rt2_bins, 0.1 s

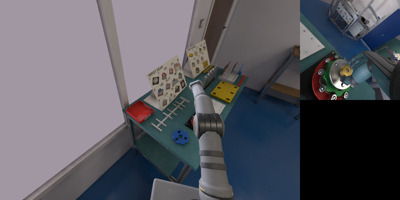R 565 -70 892, 0 0 -100, -49 -87 0, 37, tips 13 14 104, 18 64 105, 4 64 105. Base. Camera 21 176 1483, 72 15 -68, 20 -98 0

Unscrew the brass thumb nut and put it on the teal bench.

0 128 128 128 128 128 128 163 128 130 128 128 126 128 128 126 128 128 128 128
